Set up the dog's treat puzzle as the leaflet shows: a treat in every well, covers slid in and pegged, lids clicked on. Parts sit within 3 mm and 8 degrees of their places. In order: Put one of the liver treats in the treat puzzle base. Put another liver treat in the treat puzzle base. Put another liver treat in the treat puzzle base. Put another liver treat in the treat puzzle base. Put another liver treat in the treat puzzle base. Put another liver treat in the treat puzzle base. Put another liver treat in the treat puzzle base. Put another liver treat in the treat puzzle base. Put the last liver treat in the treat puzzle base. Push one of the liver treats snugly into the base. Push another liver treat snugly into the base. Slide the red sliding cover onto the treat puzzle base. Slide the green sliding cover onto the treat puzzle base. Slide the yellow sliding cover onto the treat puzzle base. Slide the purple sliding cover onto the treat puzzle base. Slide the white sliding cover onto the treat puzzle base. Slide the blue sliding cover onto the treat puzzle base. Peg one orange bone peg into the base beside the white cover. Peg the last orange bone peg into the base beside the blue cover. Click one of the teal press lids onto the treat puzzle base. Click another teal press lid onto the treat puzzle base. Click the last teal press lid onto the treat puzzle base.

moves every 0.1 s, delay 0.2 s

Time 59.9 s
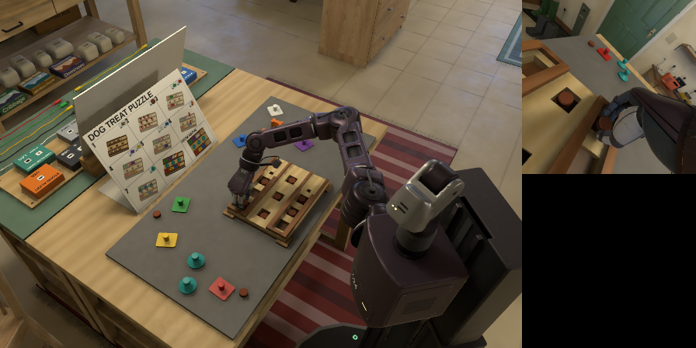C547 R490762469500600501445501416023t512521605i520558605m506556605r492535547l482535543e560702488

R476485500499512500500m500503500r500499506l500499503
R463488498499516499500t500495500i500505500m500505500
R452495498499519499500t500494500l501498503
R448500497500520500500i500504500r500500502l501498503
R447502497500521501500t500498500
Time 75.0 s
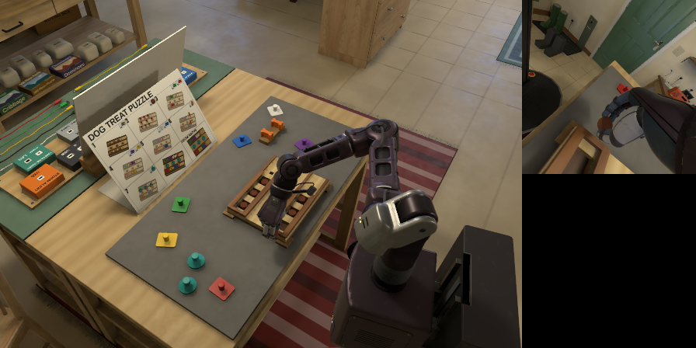C547 R514756439500600500448500415018t513524604i520555605m505556605r492534548l482534543e580699471

R506514515
R500510506
R499506501500500500500
hold
R499502501
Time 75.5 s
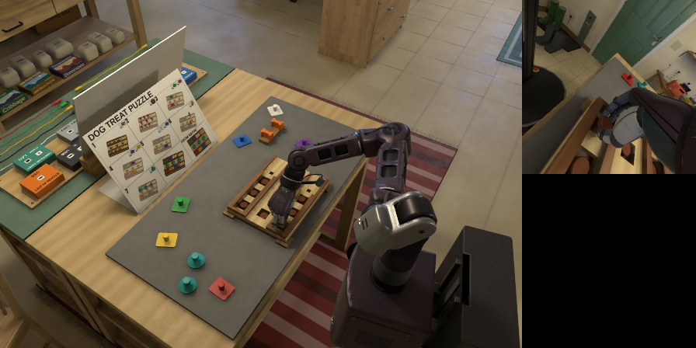C547 R520761449500600501445501417018t512525604i520555605m505556605r492535547l482535542e587700469

hold
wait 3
R498501500
R498501499
hold
R498501500
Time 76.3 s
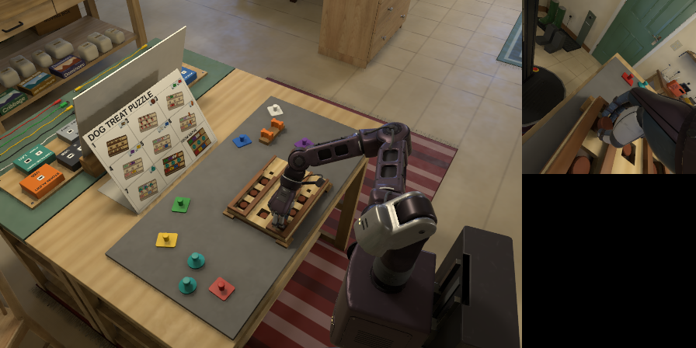C547 R520761449500600500445500417018t512525604i520555605m505556605r492535547l482535542e587700469

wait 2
R499503500
R499504499t500508498i500495499m500495498r500501500
R499505499t500503500i500498500m500498500
Rt500499500i500501500m500501500r500499500
Rt500497500i500504500m500503500r500499500
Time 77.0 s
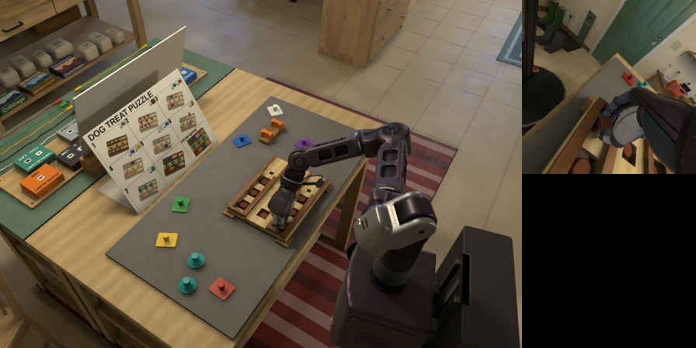C547 R520761448500600500445500417019t512524604i520555605m505556605r492536547l482535542e587700469

R498500501t500496500i500506500m500506500
R498493501t501495500m500507500r500500502l500498502
R498485501i500503500r500499505l500498504
R499481500m501501500r500499504
R499482500l501499505
